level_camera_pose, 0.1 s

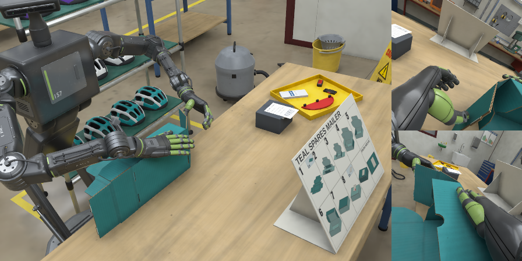R -164 811 1078, 12 91 40, 91 -26 32, 29, tips 55 104 74, 27 144 97, 4 153 102, -18 147 95, -40 123 85. L -59 816 1281, -21 46 -87, -97 0 23, 61, tips 14 -8 125, 21 -84 125, 4 -85 125, -13 -85 121, -27 -87 109. Base. Camera 1768, -4 55 83, 100 7 0
R459703519512591540591474532029t500500500i500500500m500500500r500500500l500500500 L485704570479546413403500523061t500500500i500500500m500500500r500500500l500500500 B500500500

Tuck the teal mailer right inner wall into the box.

R459704519510591539591476533030t495500504i500499500m500501500l500499500 L485704570479546413403500523064t499503500i500501500m500501500
